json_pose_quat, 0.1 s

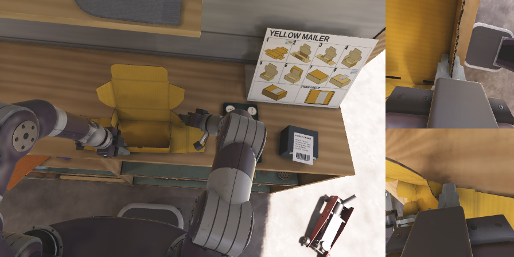R 522 -137 42, 37 69 -63, 16 -71 -69, 0. L 381 62 23, 2 -37 -93, -100 -4 0, 7. Base. Camera 160 -134 844, 37 -6 -93, 5 -100 8
{"right": {"position": [0.522, -0.137, 0.042], "rotation": [0.380, -0.902, -0.001, -0.206], "gripper": 0.000}, "left": {"position": [0.381, 0.062, 0.023], "rotation": [0.130, 0.706, -0.682, 0.136], "gripper": 0.007}, "base": [0.000, 0.000, 0.000]}

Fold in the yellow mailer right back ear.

{"right": {"position": [0.500, -0.109, 0.041], "rotation": [0.345, -0.919, -0.003, -0.192]}, "left": {"position": [0.384, 0.059, 0.022], "rotation": [0.133, 0.698, -0.690, 0.137], "gripper": 0.000}}
